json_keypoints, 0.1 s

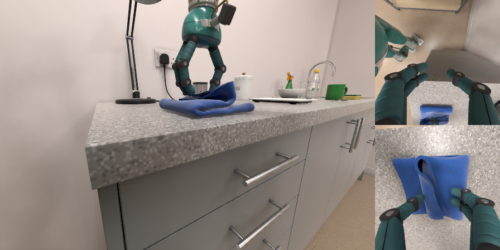R 511 69 963, 1 1 -100, -71 71 0, 50, tips 0 -34 145, 12 33 146, -12 33 147. L 282 298 1036, 0 0 -100, 71 70 0, 36, tips 0 27 145, 12 -26 146, -12 -26 147. Camera 185 22 951, 95 23 -22, 24 -97 0
{"right": {"points": [510.1, 68.5, 1083.2, 535.6, 44.3, 963.3, 486.1, 94.1, 963.2], "thumb": [0.0, -34.3, 145.3], "index": [11.5, 32.9, 146.5], "middle": [-11.5, 33.0, 146.6]}, "left": {"points": [281.7, 297.8, 1156.3, 301.6, 317.9, 1036.4, 261.8, 278.6, 1036.2], "thumb": [0.0, 27.0, 145.4], "index": [11.5, -26.2, 146.3], "middle": [-11.5, -26.0, 146.6]}}

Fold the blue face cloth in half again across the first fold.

{"right": {"points": [521.2, 56.7, 1090.2, 546.8, 32.5, 970.2, 497.1, 82.5, 970.3], "thumb": [0.0, -35.1, 146.0], "index": [11.5, 33.7, 146.9], "middle": [-11.5, 32.9, 146.6]}, "left": {"points": [281.8, 297.6, 1156.3, 301.8, 317.9, 1036.4, 261.7, 278.4, 1036.3], "thumb": [0.0, 27.4, 145.7], "index": [11.5, -25.8, 146.3], "middle": [-11.5, -26.1, 146.6]}}
